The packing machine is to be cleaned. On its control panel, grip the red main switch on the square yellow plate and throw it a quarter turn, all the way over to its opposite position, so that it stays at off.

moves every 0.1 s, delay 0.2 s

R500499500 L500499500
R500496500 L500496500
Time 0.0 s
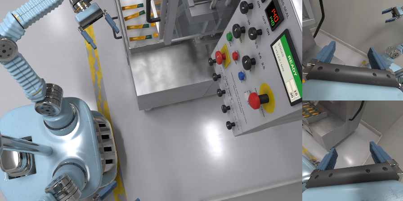C576 R483761234566547559575461446094e376768180 L462761370559528425422498438094e368751362

R500490500e500491500 L500490500e500491500
R499482500e499483500 L499481499e499482500
R499475499e500477500 L499475499e500477500
R500471499e501476501 L500472500e501478500
R500474500e501477501 L500474500e501479500
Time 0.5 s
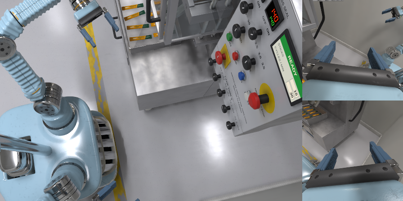C576 R483754234566547558575461446094e376762180 L462754369559528425422498438094e368745362

R500478500e500479500 L500477500e500479500
R499479500e499480499 L499479500e500479500
R499480500e499480499 L499480500e499479500
R499486500e498483498 L500485500e499480500
Re498491499 L500493499
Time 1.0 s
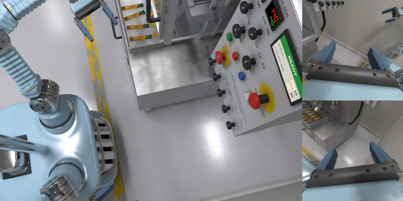C576 R483742234566547558575461446094e376751180 L462742370559528425422497438094e368734362

hold
L499499500
hold
hold
R500498500
R502494504501500499500
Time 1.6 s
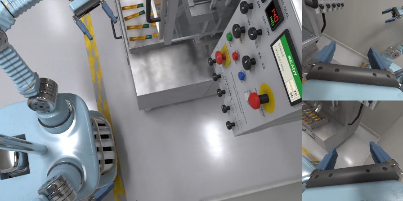C576 R483741234566547558575461446094e376748180 L462741370559528425422497438094e368731362

R507487512502499497500
R512477522504498494500
R516466534507498491500e516486508
R519457545510498489500e521481513
R522450555514497488500e527479515
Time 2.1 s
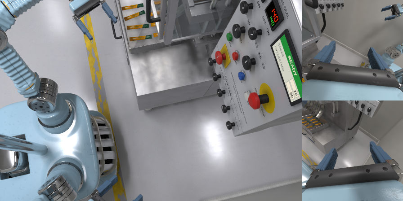C576 R488732243568538562573459446094e381744182 L462741369559528425422498438094e368731362

R522443565517496488500e533477517
R521439572520496488500e538477521
R519438575524496488500e542478525
R517439575527496491500e545480528
R516444571530498494500e548483531
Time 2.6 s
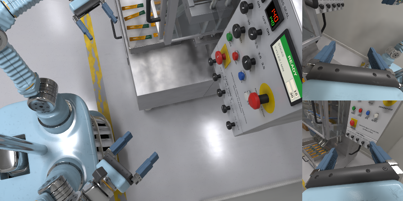C576 R500704277568503573569463438094e399732193 L462741370559528425422497438094e368731362

R517451567532499498500
R519463559532501503500
R521474552532503508500
R524488543531506513500
R529504534529508517500e546504541
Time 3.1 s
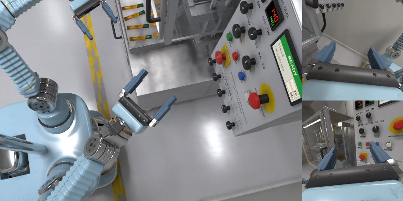C576 R511683310569466563568501426094e425726211 L463741370559528425422497438094e368731362

R531520527525510520500e544508539
R533533519521511522500e540511537
R527540517517511523500e533512534
R523545513513511523500e529513531
R517545510509510520500e523513527
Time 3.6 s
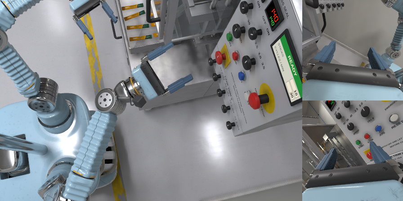C576 R527695325590474535543554428094e447730231 L462741370559528425422497438094e368731362

R512542508506508517500e518512522
R507534506504506514500e514510517
R504522503502504510500e510507512
R502511500501503506500
R500503499
